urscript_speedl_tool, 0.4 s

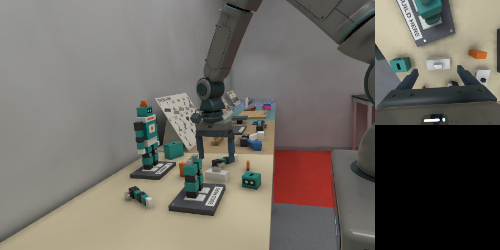R 72 244 748, 1 100 0, -82 1 57, 100. Base. Camera 321, -2 17 99, 100 9 0

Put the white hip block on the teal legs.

speedl(in_tool([0.002, 0.000, 0.012, 0.00, 0.00, 0.00]), a=5)
rq_move(23)
set_base([0.000, 0.000, 0.000])
